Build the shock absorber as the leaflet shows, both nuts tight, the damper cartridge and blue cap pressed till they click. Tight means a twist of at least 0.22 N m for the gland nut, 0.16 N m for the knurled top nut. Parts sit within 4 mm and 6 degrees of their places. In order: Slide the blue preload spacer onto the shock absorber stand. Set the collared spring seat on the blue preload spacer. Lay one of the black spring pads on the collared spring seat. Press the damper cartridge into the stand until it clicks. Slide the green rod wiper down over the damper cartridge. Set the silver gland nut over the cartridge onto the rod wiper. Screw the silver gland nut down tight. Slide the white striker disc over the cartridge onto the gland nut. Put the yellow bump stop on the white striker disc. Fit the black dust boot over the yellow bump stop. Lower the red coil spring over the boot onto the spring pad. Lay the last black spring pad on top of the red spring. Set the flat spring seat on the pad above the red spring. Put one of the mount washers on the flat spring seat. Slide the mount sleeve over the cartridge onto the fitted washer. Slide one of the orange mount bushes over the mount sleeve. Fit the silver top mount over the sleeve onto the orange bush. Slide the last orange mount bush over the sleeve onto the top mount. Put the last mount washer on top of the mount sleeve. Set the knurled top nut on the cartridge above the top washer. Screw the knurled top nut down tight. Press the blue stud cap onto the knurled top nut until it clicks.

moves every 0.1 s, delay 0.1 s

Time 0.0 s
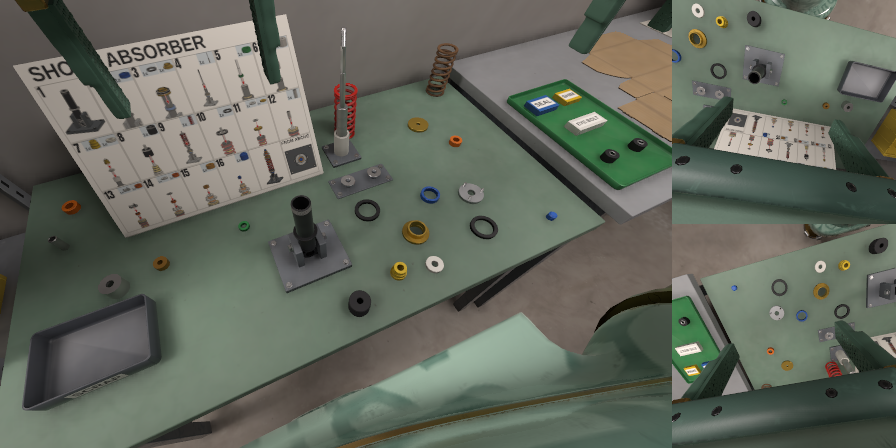C557 R577538337501600500408501460110e615486274 L472536306500600500408500460110e415490263

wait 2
R501502501501500501500
R502505503502500502500e504504500
R504509506502499503500e505506499 L500499499
R505513509503499504500e507509500 L500499499
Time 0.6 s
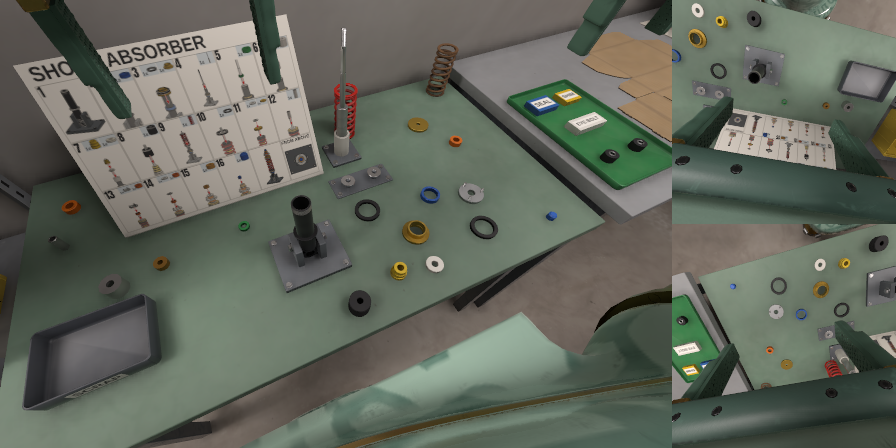C557 R578539337499600502408500460110e616487274 L472536307500600500408500460110e415490263

R505517512505499505500e510513499
R505520514507498506500e512516499
R505525516508497506500e513519500
R504528518509496506500e513522501
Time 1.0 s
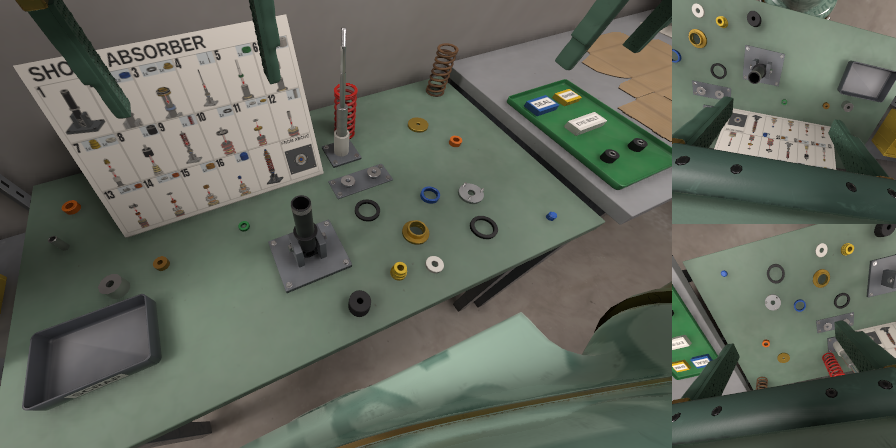C557 R580546343492599508409496458110e620492274 L472536306500600500408500460110e415490263

R501531521511494507500e514526501
R497534523513491507500e514529503
R492536524515489507500e513531504
R485538525517487507500e511533506
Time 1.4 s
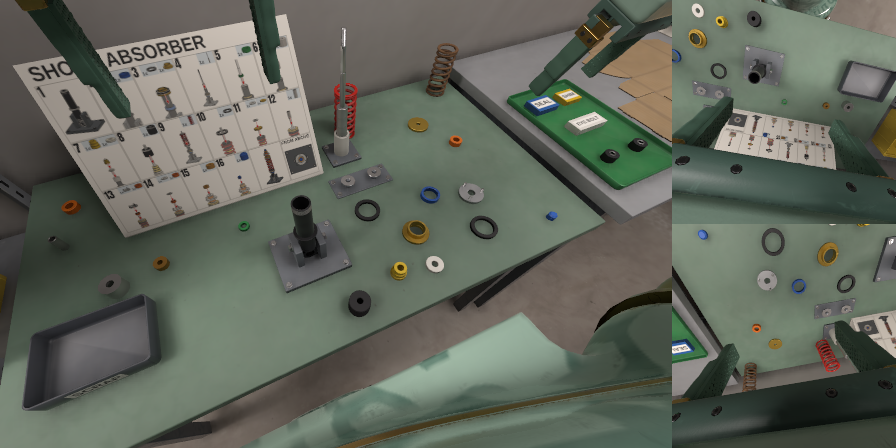C557 R580563353478595524416494447110e627507276 L472536306500600500408500460110e415490263

R477537525519485506500e509534508
R467534523522482506500e506536511
R455526521526479507500e503536513
R440513520530475508500e499537518
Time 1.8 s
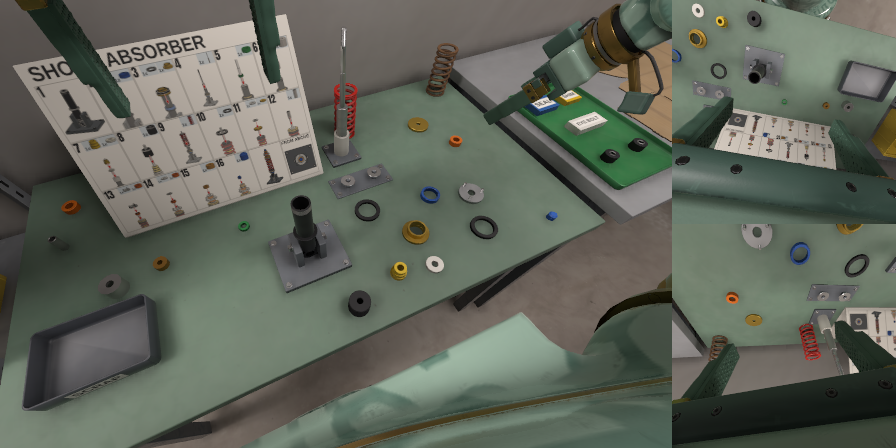C557 R571577362464584540429503430110e629519280 L472536306500600500408500460110e415490263

R432494520536474507500e495534522
R435482519541473503500e491528522
R447478516545474497500
R460480512546476492500
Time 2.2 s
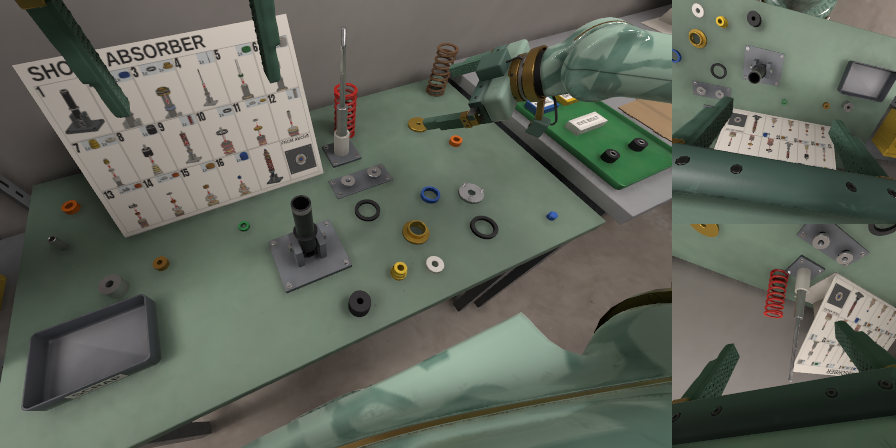C557 R543577372438554556459539417110e627534289 L472536306500600500408500460110e415490263

R466483507547476488500
R468487500548476485500
R467490491549475485500e489503517
R466494482548473485500e488498518
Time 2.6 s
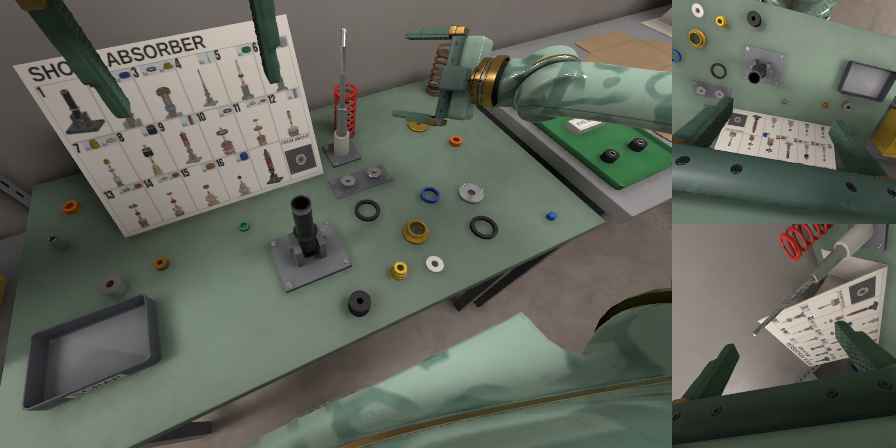C557 R527570375422525558497590457110e623542296 L472536306500600500408500460110e415490263

R463498472551469484500e487501518
R465506464548469486500e487503517
R471513458545469488500e487501516
R477518454544468488500e487499515
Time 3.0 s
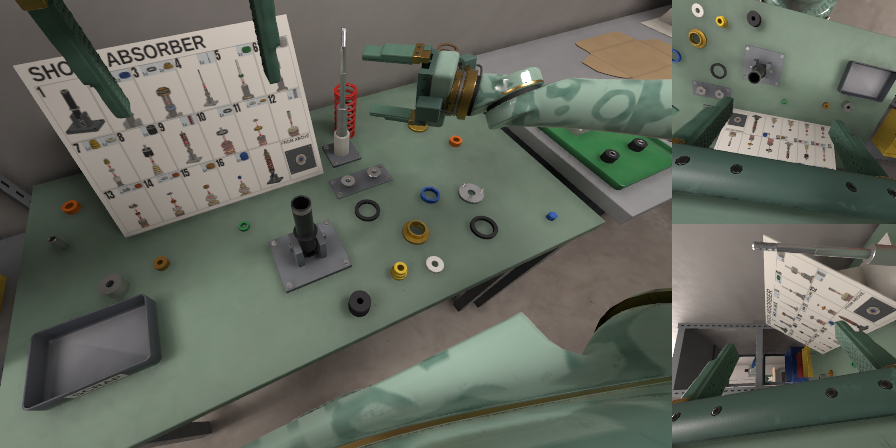C557 R512570364406510532521592532110e617542304 L472536306500600500408500460110e415490263

R484524453541468489500e487498514
R491529453537467490500e487497514
R500533455534466491500e488495513
R508535459531466491500e487494513
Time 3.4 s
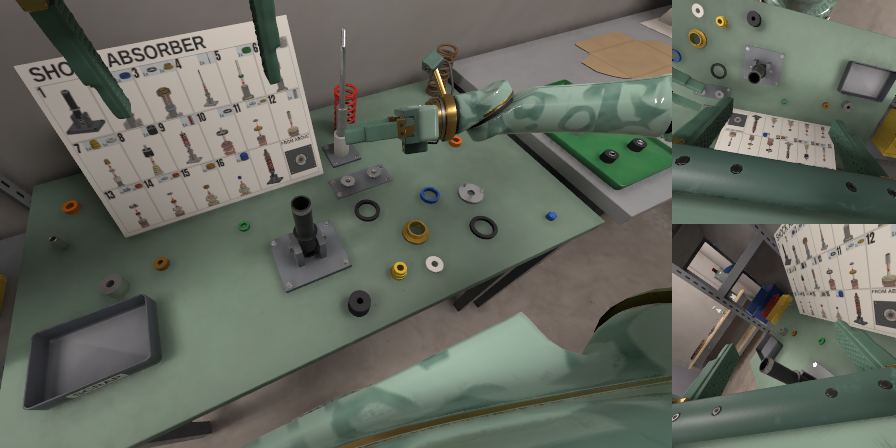C557 R504580344402519492502550586110e612541310 L472536307500600500408500460110e415490263

R515535464528466492500e487493512
R521534469525467492500e488493511
R526533475521469492500e490492509
R528529481517472492500e489492509
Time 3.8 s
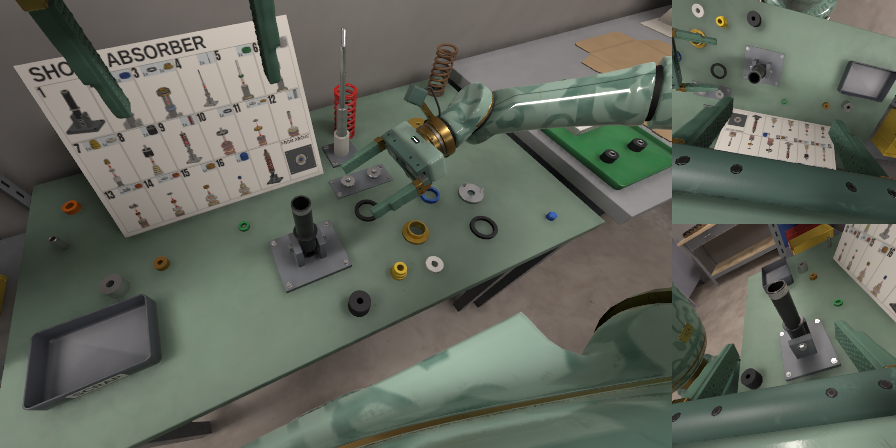C557 R510595328419542458459512591110e607538315 L472536306500600500408500460110e415490263

R530525486515473493500e490492508
R530522490512476493500e491493507
R528518493510479493500
R525514496508482494500
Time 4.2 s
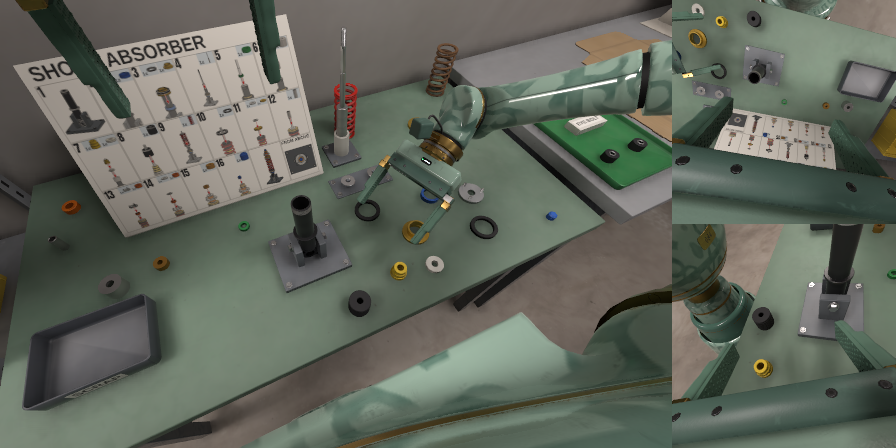C557 R523607321445561442427499568110e603535318 L472536306500600500408500460110e415490263

R522511498506485495500
R517508499504489496500
R513505500503492497500
R508503500502495498500
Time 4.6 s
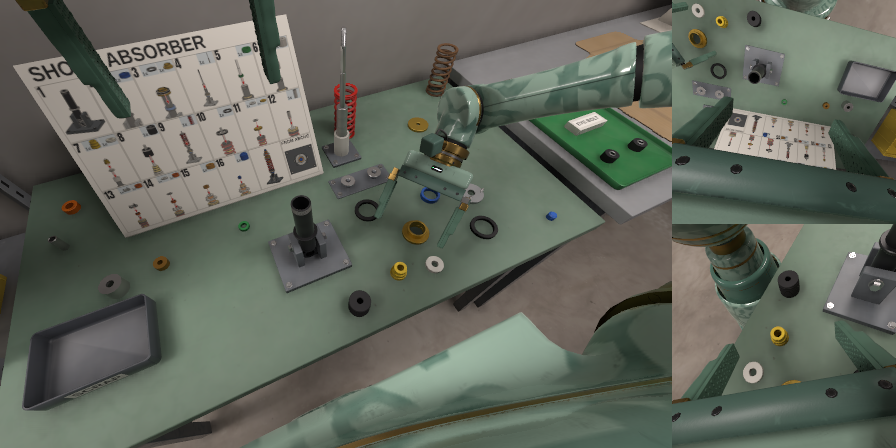C557 R533612320464570438413499549110e601533319 L472536306500600500408500460110e415490263

R504501499501497499500
hold
hold
hold
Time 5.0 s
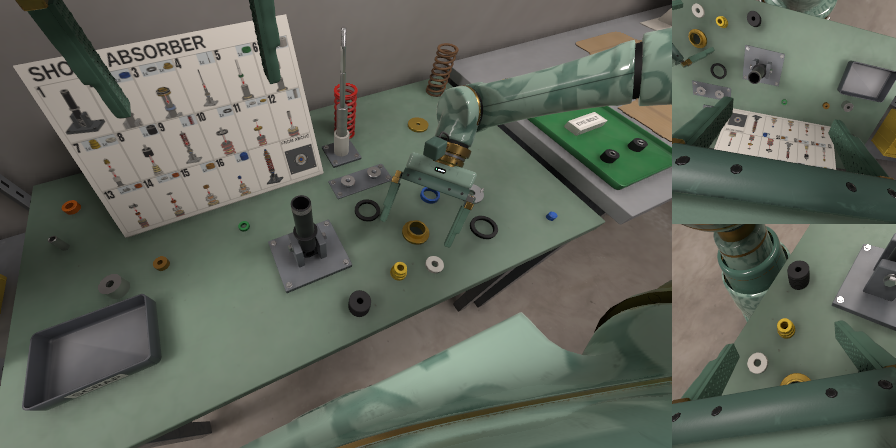C557 R535613320469572438411500545110e601533319 L472536306500600500408500460110e415490263

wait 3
R499499499
hold
hold
R501498501500501500500 L499499499500499500500
R503492506500504500500 L494494497499495499500
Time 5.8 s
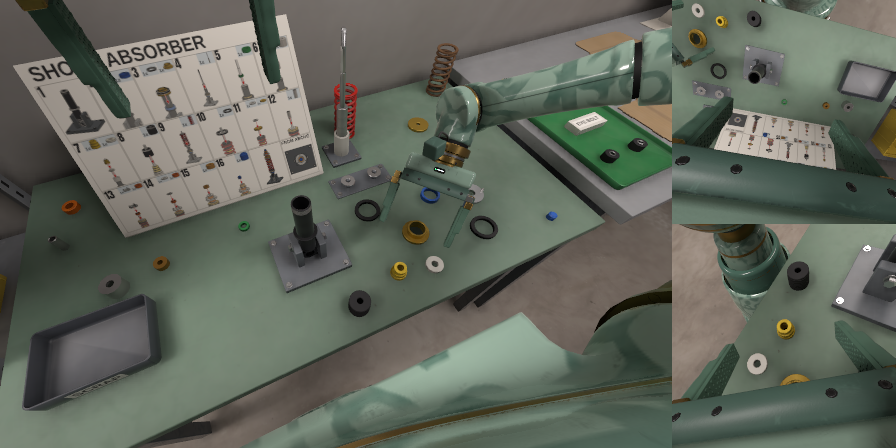C557 R535613320469572438411500545110e601533319 L472536306500600500408500460110e415490263

R506487513500509500500e515501489 L487490493498490499500
R514494529500515500500e517511487 L473494488497484498500
R522505543500520500500e514518489 L460501484496478497500
R525515549500522499500e505515496 L454507483495475496500
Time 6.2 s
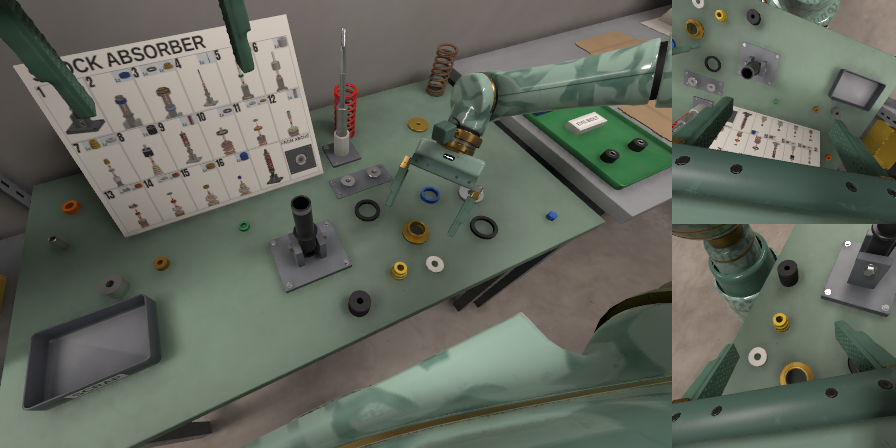C557 R538610328460572443418500557110e606535316 L465534304502600497415500447110e409490259

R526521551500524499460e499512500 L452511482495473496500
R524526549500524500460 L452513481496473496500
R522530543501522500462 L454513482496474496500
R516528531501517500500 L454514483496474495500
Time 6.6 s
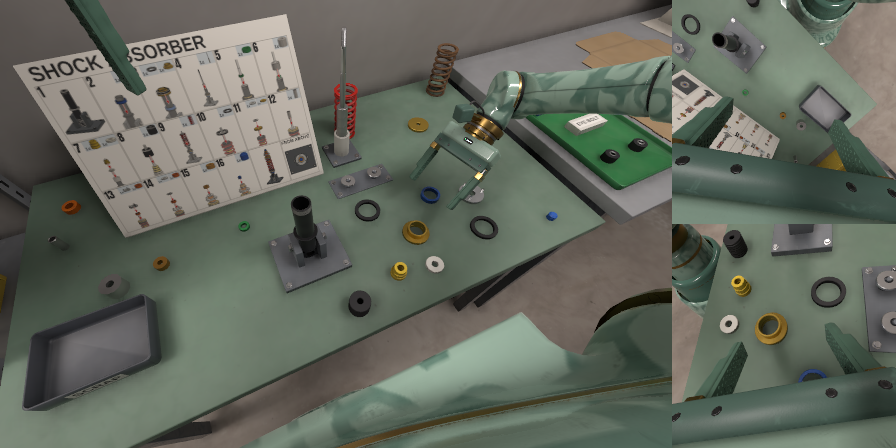C557 R550618349443571459442501581074e606541315 L445538296511599494442501418110e391497247

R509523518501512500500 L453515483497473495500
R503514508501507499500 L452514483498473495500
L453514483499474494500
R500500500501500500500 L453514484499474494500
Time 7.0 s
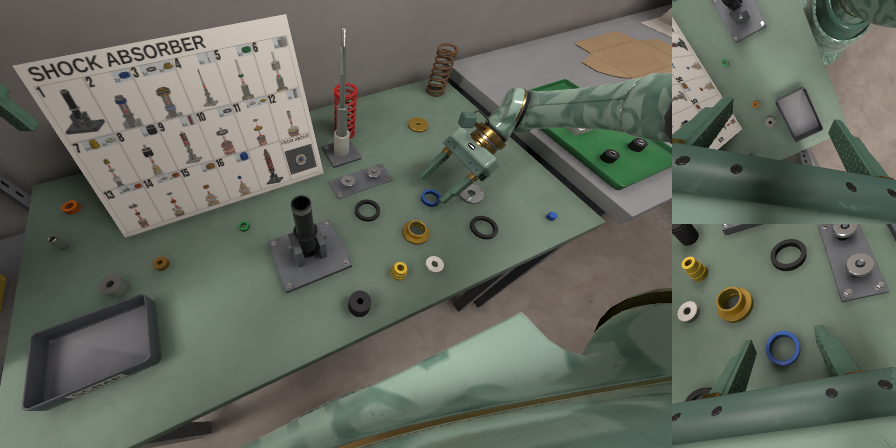C557 R554628358437572470458501591068e603547317 L424544289521598496479500402110e377507230

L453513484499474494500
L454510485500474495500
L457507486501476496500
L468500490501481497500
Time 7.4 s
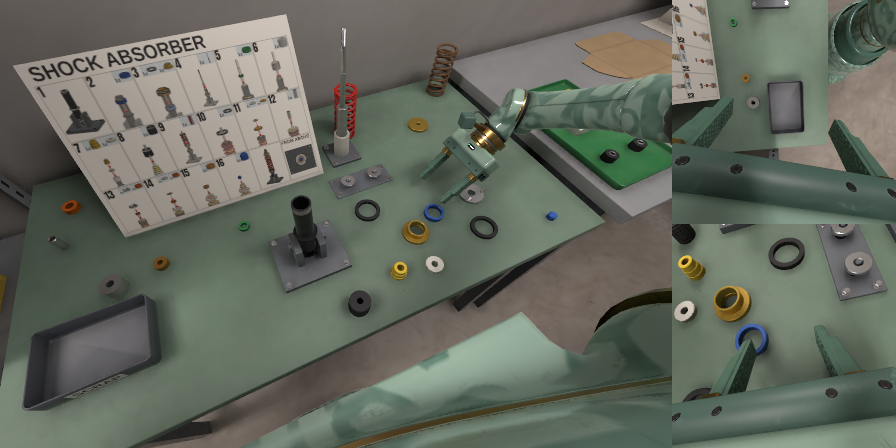C557 R554628359437572471458500591068e603547317 L404550282530595506520500402110e370518211

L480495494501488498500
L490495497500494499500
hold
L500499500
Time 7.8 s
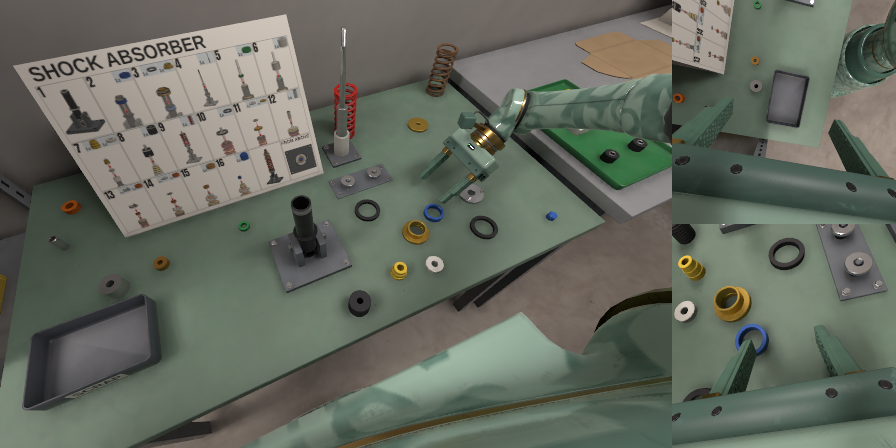C557 R554628359437572471458500591068e603547317 L394549278532594514539500408110e369521203

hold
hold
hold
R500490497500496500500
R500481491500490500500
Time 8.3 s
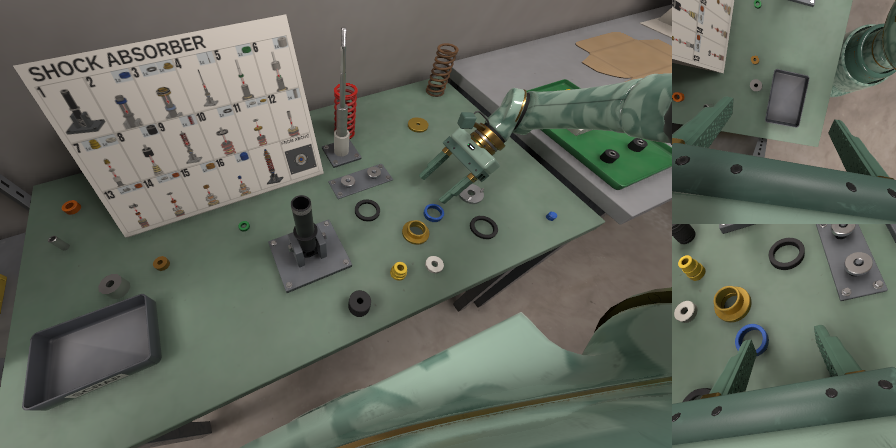C557 R554628359437572471458500591068e603547317 L393549278531594513539500408110e369521203

R499486476500484500500
R499497463500480500500
R499509469500482500500
R500516483500486500500
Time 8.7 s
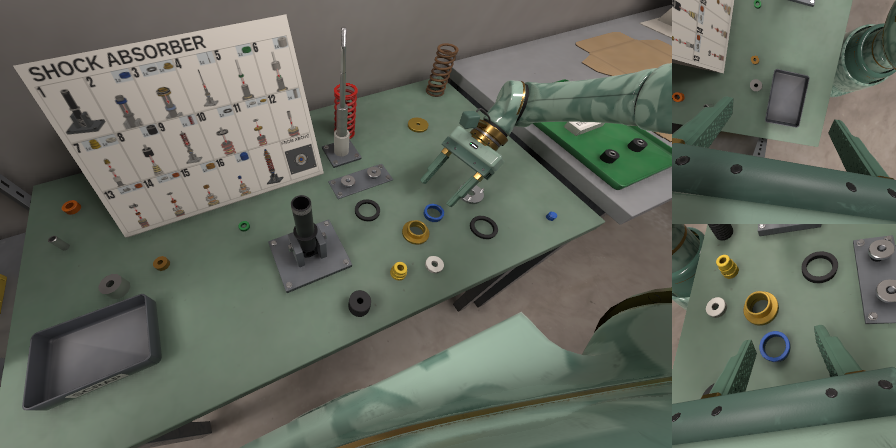C557 R554623349445572458440500580068e605544315 L394549278531594513539500408110e369521203

R500513493
R500505498499498500500
R501500499
hold
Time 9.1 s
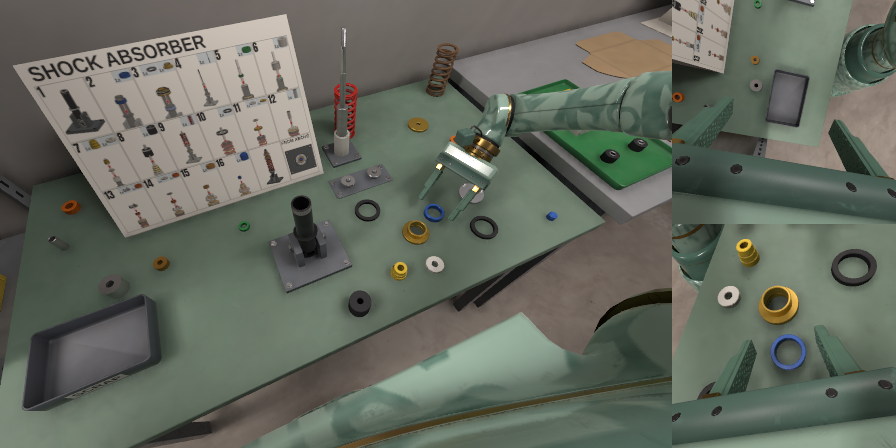C557 R554628345450572451430500572068e603546317 L394549278531594513539500408110e369521203

R500501499
R500505500
R500510501
R500512501e493504504
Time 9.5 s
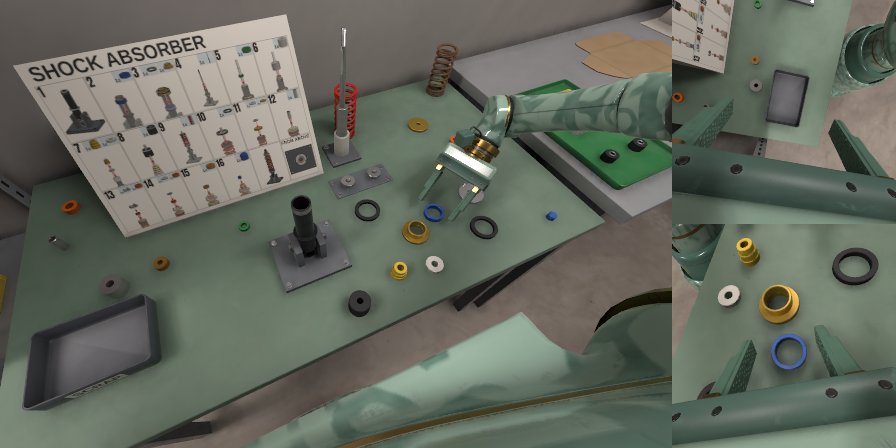C557 R554629345451572451430500572068e602546317 L394549278531594513539500408110e369521203

R500510500501500500460e494503504
R500506500501500500460
R501502499500500500460
R501500499500500500460
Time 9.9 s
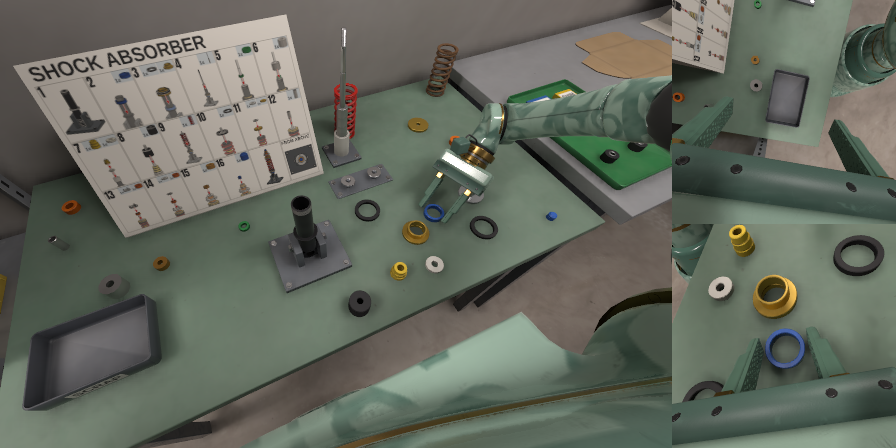C557 R554633345450572451430500571042e600548319 L394549279531594513539500408110e369521203

R501500500500500500490
R501500500500500500490
R500500499500500500490
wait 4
R499491499
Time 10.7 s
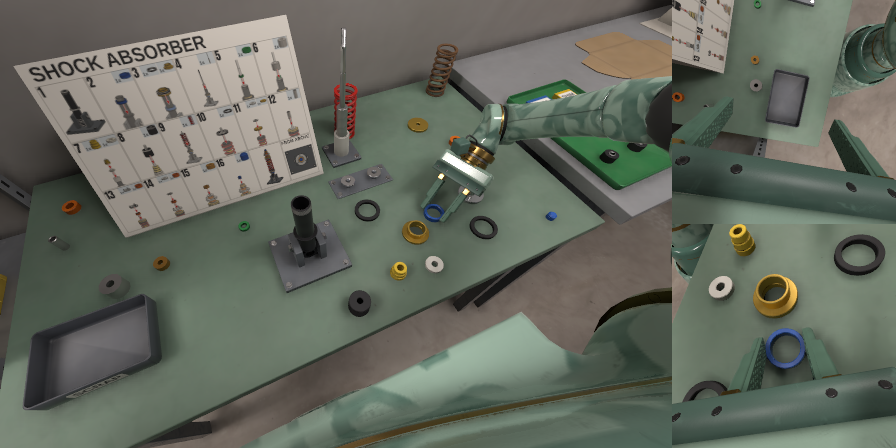C557 R554633345450572451430500571042e600548319 L393549279531594513539500408110e369521203

R495480498
R485469495
R474462492
R465459490
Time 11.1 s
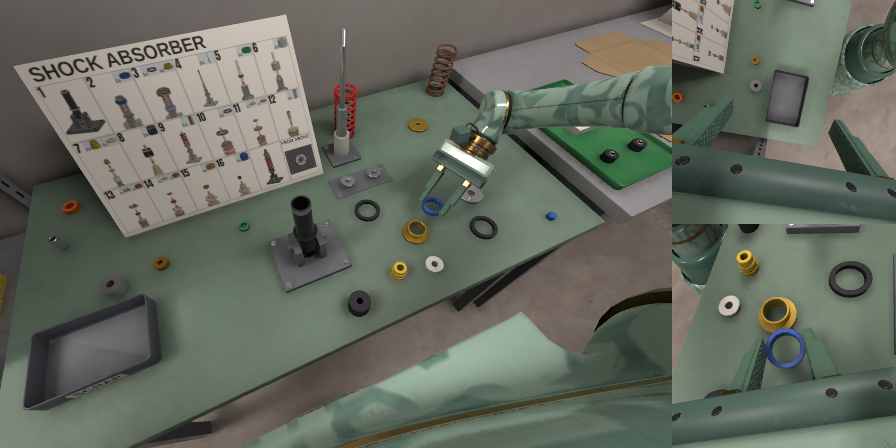C557 R549624344450572452430500572042e603544317 L393549279531594513539500408110e369521203

R460461488
R459464487
R457464487e492485507
R456465487e488485509
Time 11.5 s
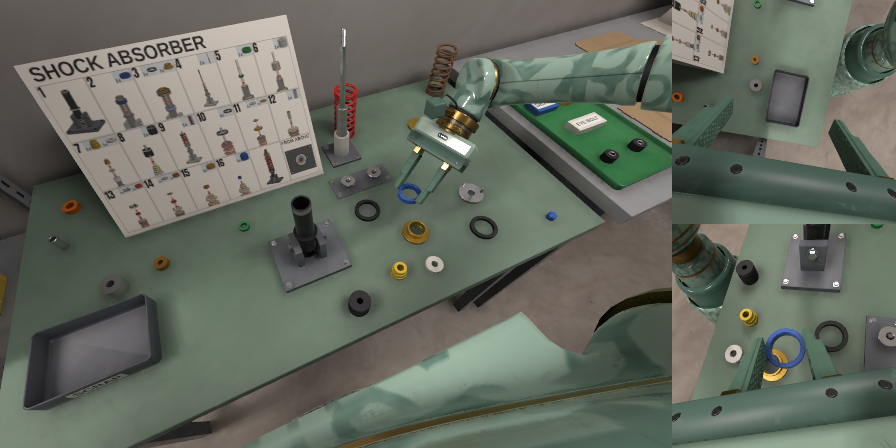C557 R532607338450572452430500572042e604538317 L394549279531594513539500408110e369521203

R455466487500500500500
R455467486
R455469486
R455472487
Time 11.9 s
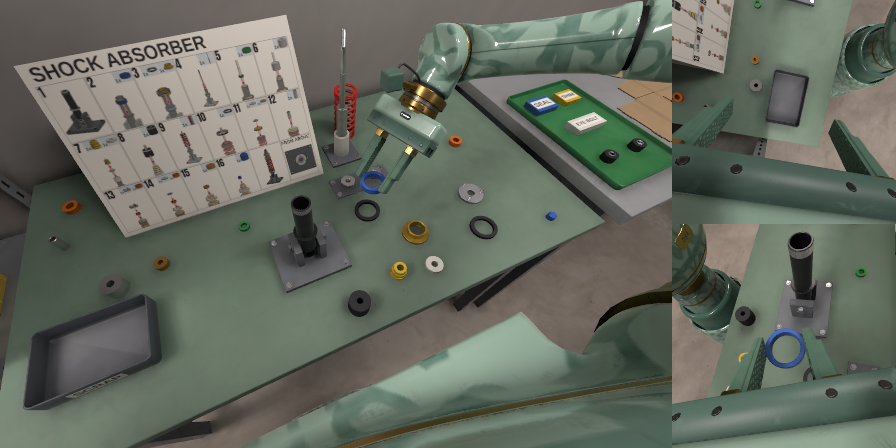C557 R512592333451572452430500571042e598532321 L393549279531594513539500408110e369521203

R457477488500500500500
R467488490e478493510
R479498493e483495507
R490501497e493500503
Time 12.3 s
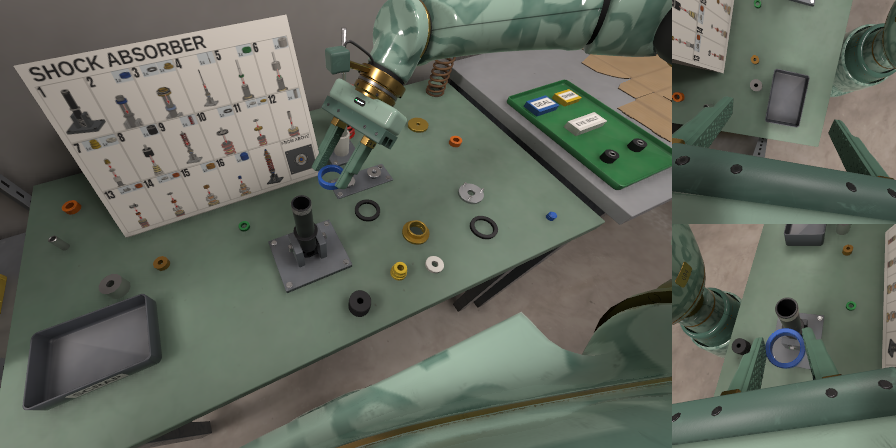C557 R495585328451572451430500571042e588528326 L394549279531594513539500408110e369521203

R497500499
hold
hold
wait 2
R501500500
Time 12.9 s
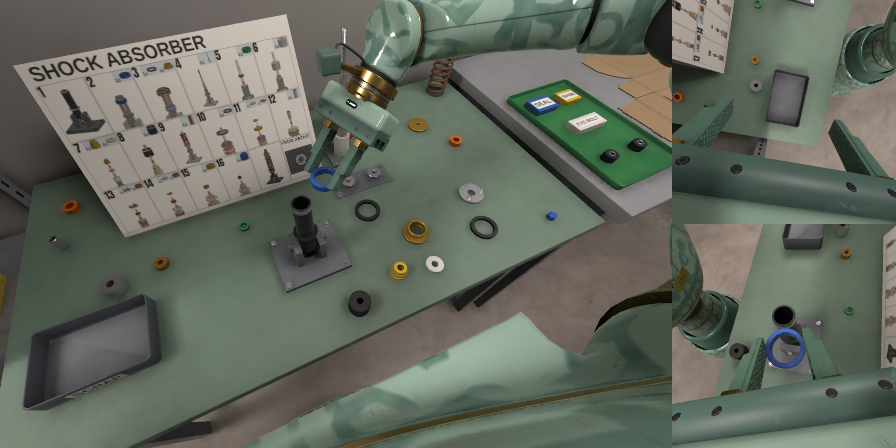C557 R493585327450572452430500571042e586528327 L394549278531594513539500408110e369521203

hold
R501500500
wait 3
R493500493
R485500486
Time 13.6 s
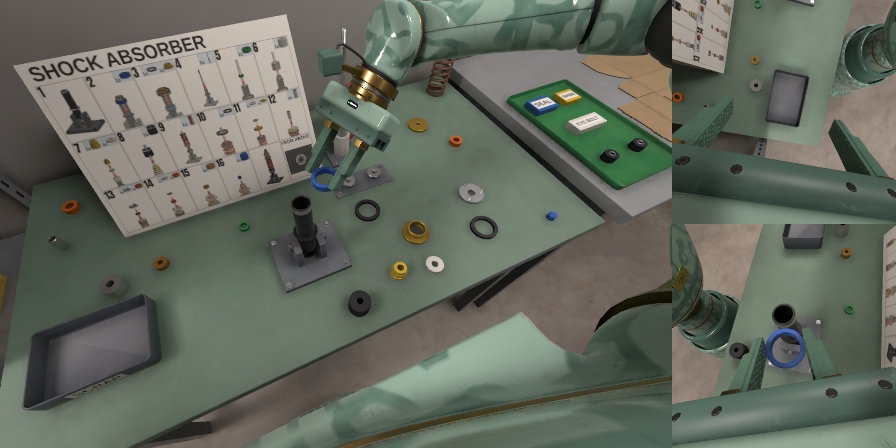C557 R493585327450572452430500572042e586528327 L394549278531594513539500408110e369521203

R481501482
R480503482
R486506487
R492509491
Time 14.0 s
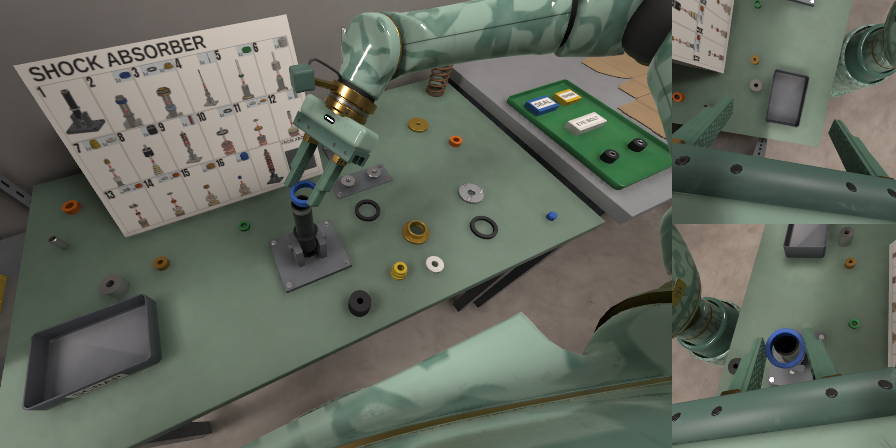C557 R485586320451572451430500571042e581528329 L394549278531594513539500408110e369521203

R497510496
R500511499
R500520499
R499526499e495511502
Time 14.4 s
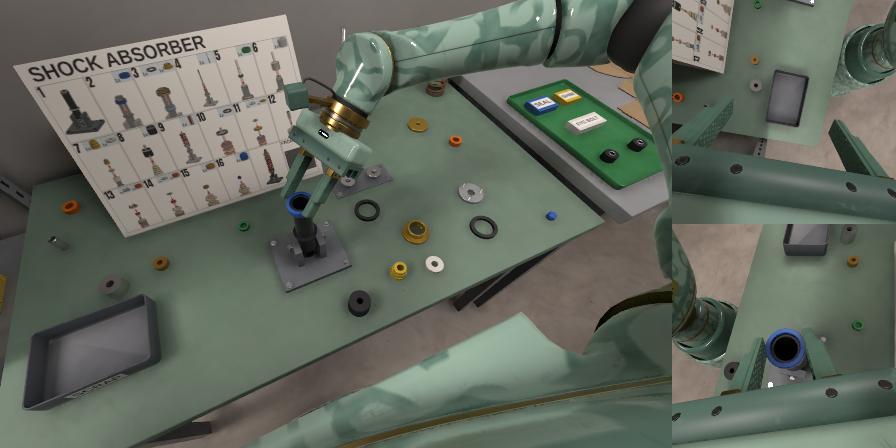C557 R484591319450572452430500572042e579530329 L394549278531594513539500408110e369521203

R499533498e494515502
R499536498e493518502
R499531498
R499520498
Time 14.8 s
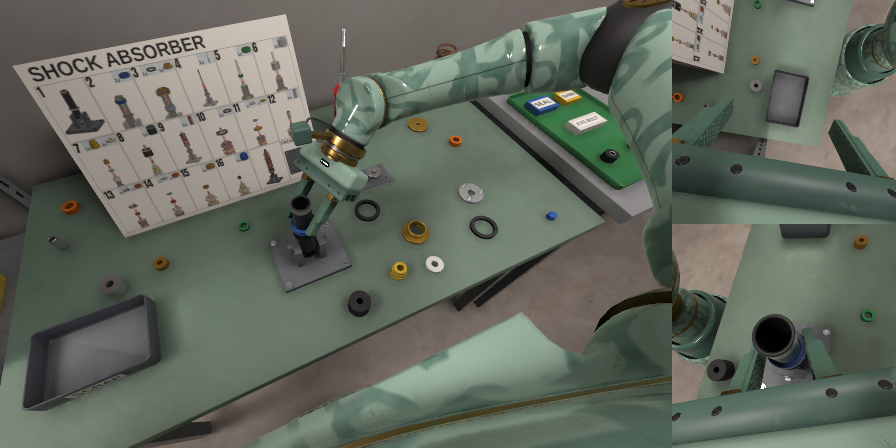C557 R484606319451572451430500571042e576537330 L394549278531594513539500408110e369521203

R499510498
hold
hold
hold
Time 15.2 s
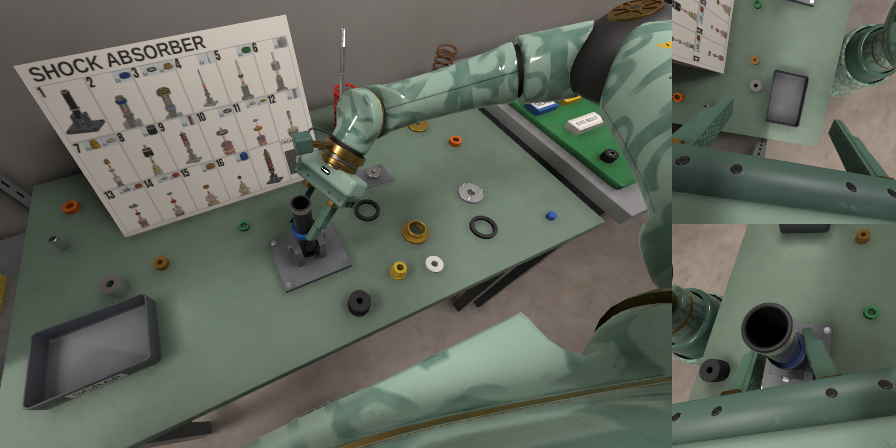C557 R484608319450572451430500572042e575539330 L393549279531594513539500408110e369521203

R500506498500500499518
hold
R499505498
hold
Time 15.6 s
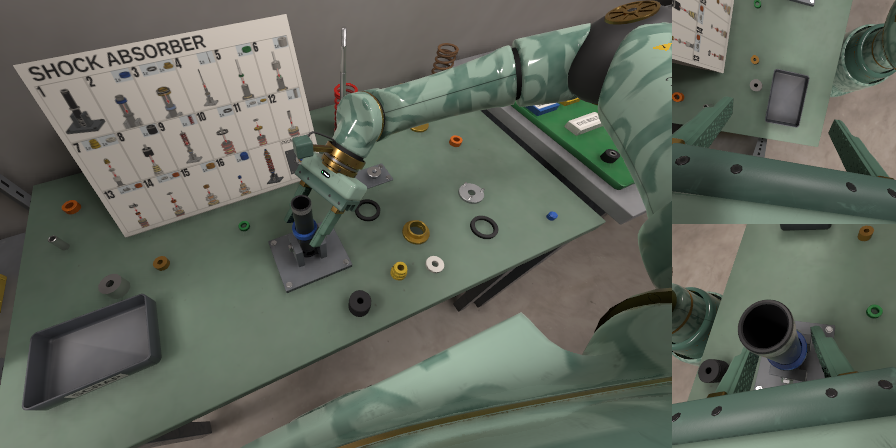C557 R484610318450572451430500571060e576540330 L394549278531594513539500408110e369521203

R502498501
R510495505501499500500
R520492510501498499500
R537494513502497498500
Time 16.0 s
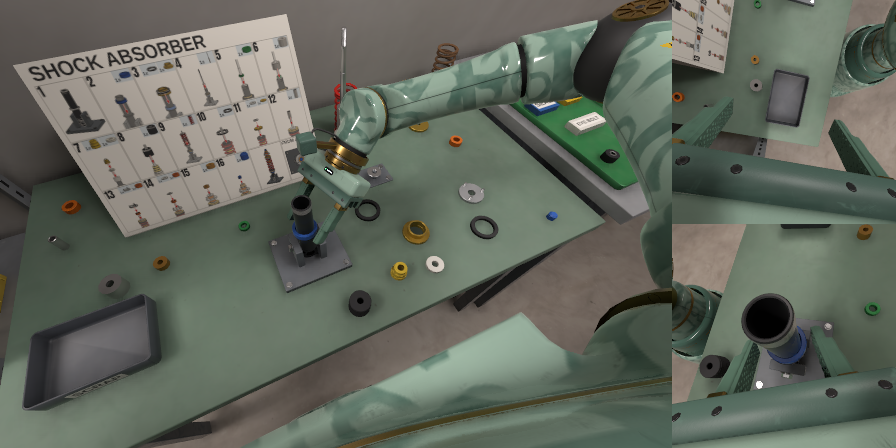C557 R487608320451573451429500571060e577539330 L394549278531594513539500408110e369521203

R551499514503496497500
R558505514503495497500e532492487
R560509513503495497500
R560513512504495496500
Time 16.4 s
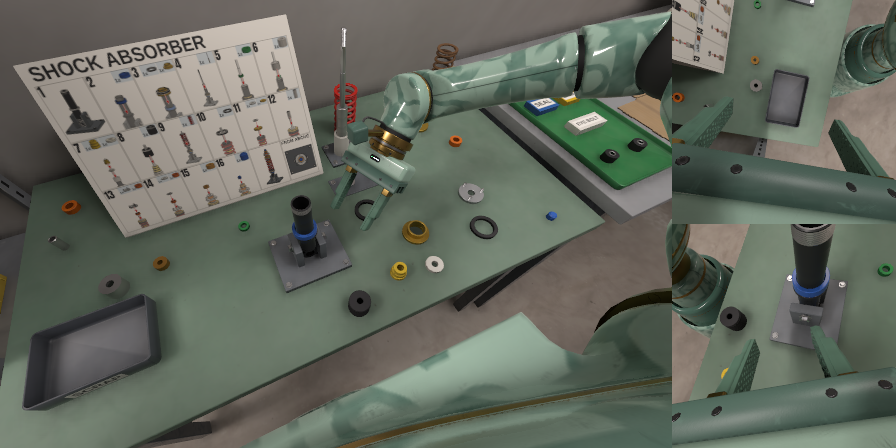C557 R509609326457576452425500567060e589536326 L394549279531594513539500408110e369521203

R560517511504494496522
R557521510503494497500
R552523508503495497500
R537523506503497497500
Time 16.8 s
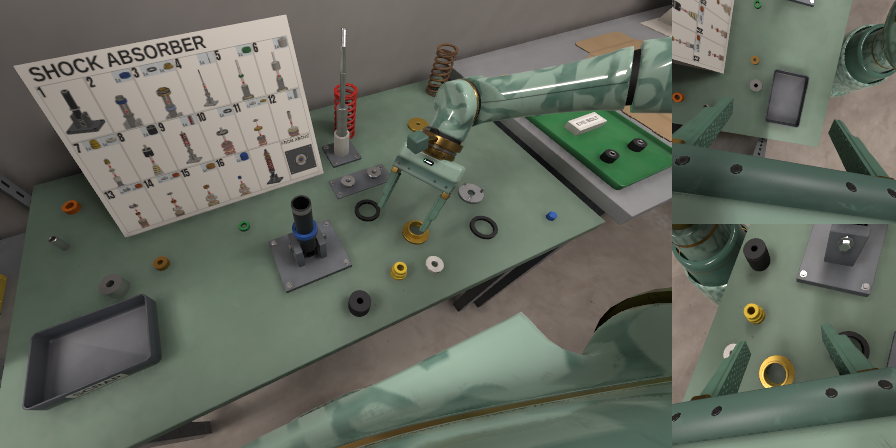C557 R534617331464581453420499561082e602537318 L394549279531594513539500408110e369521203

R523520504502498498500
R511512501
R503504500500499499500
hold
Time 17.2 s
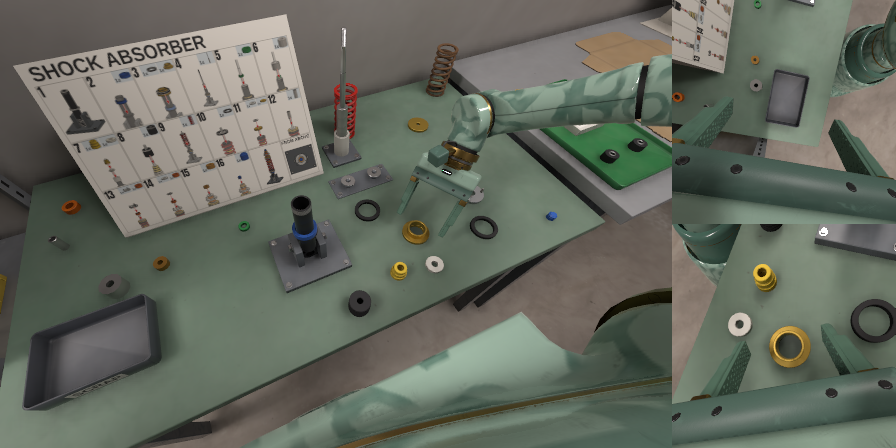C557 R543624333467583454419500558082e605539316 L394549278531594513539500408110e369521203

hold
hold
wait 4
R499506499
R498512499
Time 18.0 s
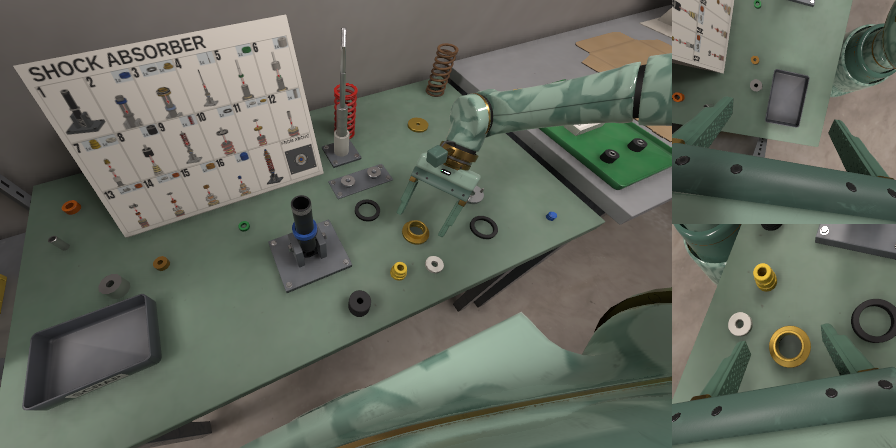C557 R543624333468583454419500558082e604539316 L394549279531594513539500408110e369521203

R498515499
R499515499
R499513499
R500511499501500500460
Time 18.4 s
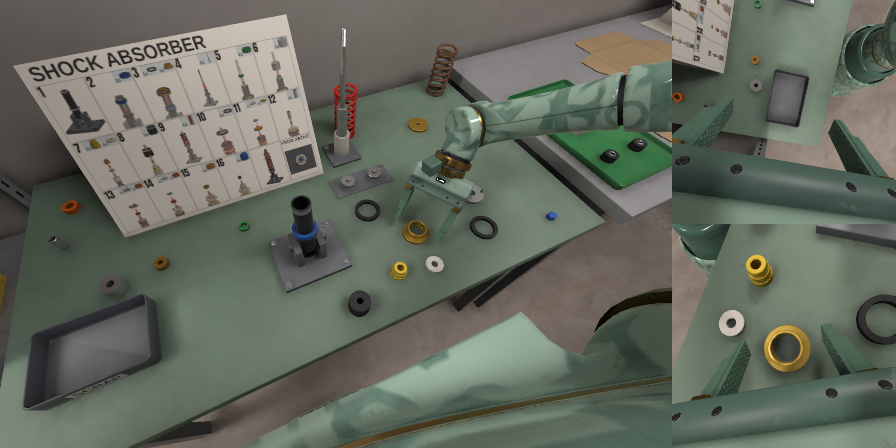C557 R542630332468583454419500558082e602542318 L394549279531594513539500408110e369521203

R500507500501500500460
R501503500500500500460
R501500500500500500490
R500500500500500500490
